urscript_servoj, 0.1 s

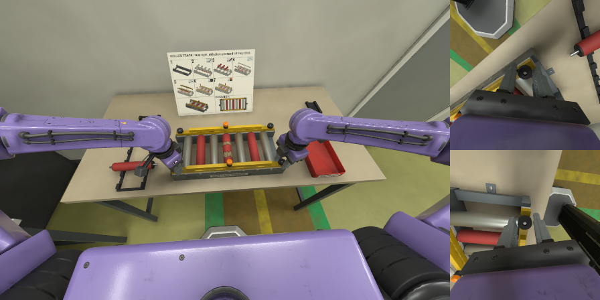R joints 135 64 40 132 -58 -85 -24, 381 -243 100, 0 0 -100, -95 -30 0, 35. L joints 131 46 45 130 -55 -75 45, 379 166 100, 0 0 -100, 72 70 0, 35. Torso joints 760. Base. Head -4 57. Camera 120 -4 612, 54 -4 -84, -6 -100 0
servoj([2.3483, 1.1250, 0.6905, 2.3032, -1.0083, -1.4840, -0.4262]) # right
rq_move(160) # right
servoj([2.2796, 0.8070, 0.7920, 2.2690, -0.9573, -1.3110, 0.7807]) # left
rq_move(161) # left
set_torso([0.760])
set_base([0.000, 0.000, 0.0000])
set_head([-0.0649, 0.9999])

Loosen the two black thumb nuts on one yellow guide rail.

servoj([2.4137, 1.0793, 0.6145, 2.2968, -0.9908, -1.4270, 0.1159]) # right
servoj([2.1912, 0.8581, 0.8810, 2.2676, -0.9788, -1.3954, 0.2516]) # left
set_base([0.000, 0.000, 0.0004])
